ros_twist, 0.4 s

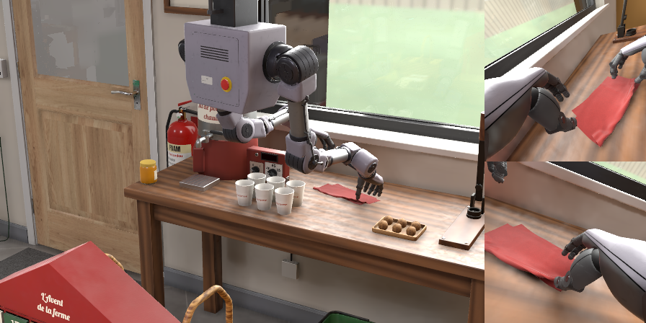R 559 -115 837, 4 32 -95, 99 8 7, 49, tips 15 22 125, 24 86 126, 5 87 126, -15 92 121, -36 86 110. L 593 103 928, 1 -28 -96, -88 45 -14, 44, tips 15 -17 124, 23 -76 125, 5 -76 125, -13 -77 122, -34 -77 109. Base. Camera -1612 -1636 1850, 67 67 -32, 70 -71 -1

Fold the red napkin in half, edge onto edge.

right_twist: {linear: {x: 0.000, y: 0.002, z: 0.001}, angular: {x: -0.03, y: -0.02, z: 0.04}}
right_gripper: {position: 0.046}
right_thumb: {thumb_x: 0.000, thumb_y: -0.013, thumb_z: 0.000}
right_index: {index_x: -0.003, index_y: -0.027, index_z: 0.001}
right_middle: {middle_x: 0.000, middle_y: -0.017, middle_z: 0.000}
right_ring: {ring_x: 0.002, ring_y: -0.020, ring_z: 0.000}
right_little: {little_x: 0.003, little_y: -0.014, little_z: 0.000}
left_twist: {linear: {x: 0.000, y: 0.000, z: 0.000}, angular: {x: 0.00, y: 0.00, z: 0.00}}
left_gripper: {position: 0.044}
left_thumb: {thumb_x: 0.000, thumb_y: 0.000, thumb_z: 0.000}
left_index: {index_x: 0.000, index_y: 0.000, index_z: 0.000}
left_middle: {middle_x: 0.000, middle_y: 0.000, middle_z: 0.000}
left_ring: {ring_x: 0.000, ring_y: 0.000, ring_z: 0.000}
left_little: {little_x: 0.000, little_y: 0.000, little_z: 0.000}
cmd_vel: {linear: {x: 0.000, y: 0.000}, angular: {z: 0.000}}
